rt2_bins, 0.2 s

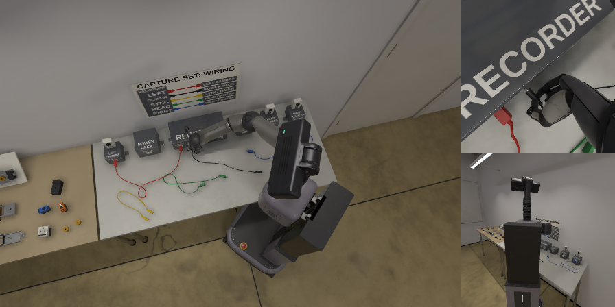R 581 -40 34, 48 43 -76, -42 -65 -63, 0, tips 16 30 89, 15 48 91, 5 38 53, -8 36 47. Base. Camera 64 347 1514, 21 -31 -93, -81 -59 1

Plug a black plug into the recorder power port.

0 129 128 127 128 128 128 255 128 128 128 128 128 128 128 128 128 128 128 128 128 128 128
